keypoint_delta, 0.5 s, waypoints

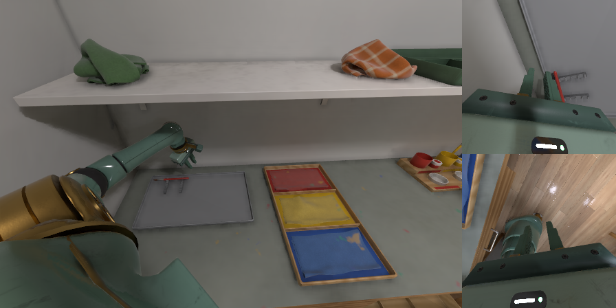R 408 487 -32, 4 100 4, 75 0 -66, 30. L -179 526 581, 16 95 26, -47 31 -83, 20. Base. Head 41 39. Camera 629, 0 63 78, 100 0 0

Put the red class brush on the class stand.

R500500500 L405534507584479450554493463
